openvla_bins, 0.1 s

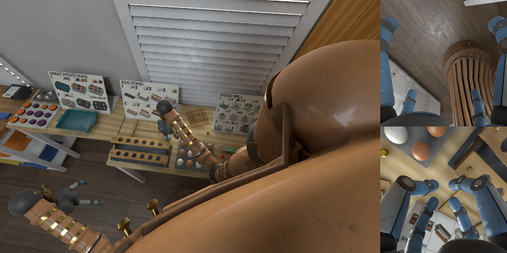R -128 49 963, -2 50 87, -97 -22 11, 34, tips 0 -26 179, 27 0 179, 0 28 179, -28 0 179. L -571 405 758, 0 50 86, -7 -86 50, 195, tips 0 110 179, 110 0 179, 0 -110 179, -110 0 179. Base. Camera 991, 0 -50 -86

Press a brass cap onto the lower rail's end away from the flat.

146 127 133 128 141 150 41 128 128 128 128 128 128 128 128 128 128 128 128 128 128 128 128 128 128 255 128 128 128 128 128 128 128 128 128 128 128 128 128 128 128
